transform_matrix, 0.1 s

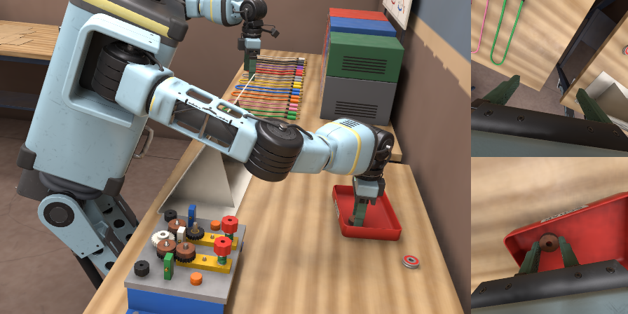R 609 -246 21, 0 -1 -100, 28 96 -1, 36. L 412 381 208, 0 0 -100, 0 -100 0, 110. Base. Camera 157 -1161 654, 13 89 -45, 99 -12 6
right matrix: -0.961 0.278 -0.004 0.609 0.278 0.961 -0.011 -0.246 0.001 -0.011 -1.000 0.021; gripper: 0.036
left matrix: 1.000 0.001 0.000 0.412 0.001 -1.000 -0.001 0.381 0.000 0.001 -1.000 0.208; gripper: 0.110
base: 0.000 0.000 0.000

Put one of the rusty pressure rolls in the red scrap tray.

right matrix: -0.960 0.278 -0.002 0.610 0.278 0.960 -0.010 -0.246 -0.001 -0.010 -1.000 0.019; gripper: 0.000
